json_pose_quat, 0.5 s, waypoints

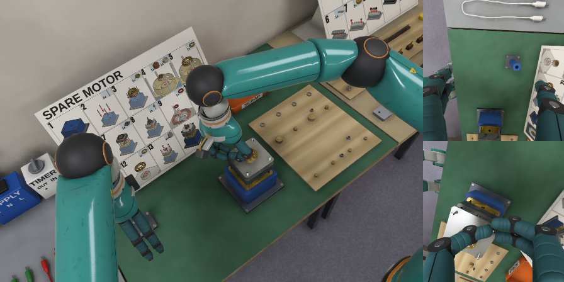R 561 -18 126, -9 -6 -99, 97 24 -10, 0, tips 0 -10 130, 12 6 129, -12 9 131. L 596 225 172, 0 0 -100, 97 -25 0, 126, tips 0 76 146, 12 -74 147, -12 -74 147. Base. Camera 277 262 778, 44 -36 -82, -75 -65 -11
{"right": {"position": [0.561, -0.018, 0.126], "rotation": [0.016, -0.614, -0.788, 0.049], "gripper": 0.000, "thumb": [0.000, -0.010, 0.130], "index": [0.012, 0.006, 0.129], "middle": [-0.012, 0.009, 0.131]}, "left": {"position": [0.596, 0.225, 0.172], "rotation": [0.002, -0.791, -0.612, 0.002], "gripper": 0.126, "thumb": [0.000, 0.076, 0.146], "index": [0.012, -0.074, 0.147], "middle": [-0.012, -0.074, 0.147]}, "base": [0.000, 0.000, 0.000]}

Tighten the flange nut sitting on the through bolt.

{"right": {"position": [0.568, -0.021, 0.126], "rotation": [-0.012, -0.937, -0.345, 0.049], "thumb": [0.000, -0.006, 0.126], "index": [0.012, 0.004, 0.128], "middle": [-0.012, 0.004, 0.128]}}
